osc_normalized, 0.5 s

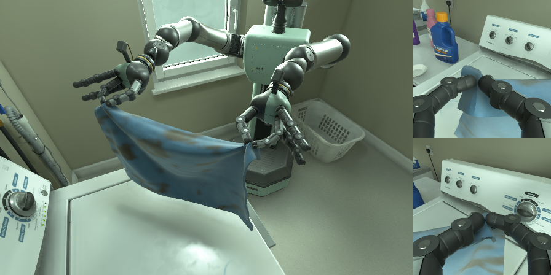R 946 -290 1220, 99 -3 -15, -3 -100 -1, 0, tips 0 -7 142, 23 101 130, 0 11 143, -23 103 129. L 949 74 1206, 97 -16 -16, -17 -99 -1, 1, tips 0 5 141, 23 -103 129, 0 -14 143, -23 -103 128. Camera 1307 128 1537, -68 -29 -67, -37 93 -3

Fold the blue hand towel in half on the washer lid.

[0.061, -0.071, -0.001, -0.003, -0.056, -0.015, 1.00, 0.000, 0.000, 0.000, 0.000, 0.000, 0.000, 0.000, 0.000, 0.000, 0.000, 0.000, 0.000, 0.067, -0.068, 0.001, -0.011, -0.064, -0.006, 1.00, 0.000, 0.000, 0.000, 0.000, 0.000, 0.000, 0.000, 0.000, 0.000, 0.000, 0.000, 0.000]
